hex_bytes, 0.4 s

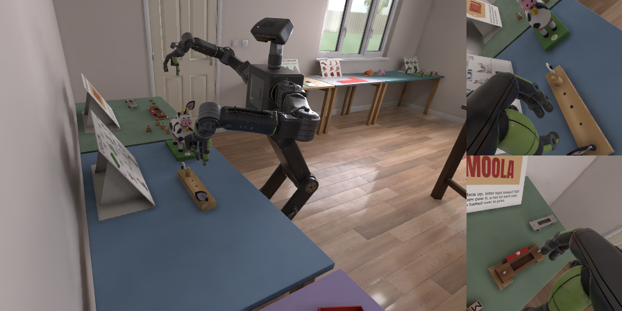R -356 319 1692, -8 100 5, -84 -9 53, 76, tips 15 1 124, 24 92 125, 6 92 125, -10 41 66, -22 39 60. L -84 455 845, 3 100 0, 47 -1 -88, 26, tips 15 -26 124, 24 -68 125, 6 -68 125, -10 -40 66, -21 -39 60. Base. Camera 650, 3 46 89, 100 -6 0

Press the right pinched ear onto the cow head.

8047FE7FE80080080035580080080080080080080080080080080080080080080079E928B8482B7C77E8B9F800800800800800800800800800800800800800800800800800800
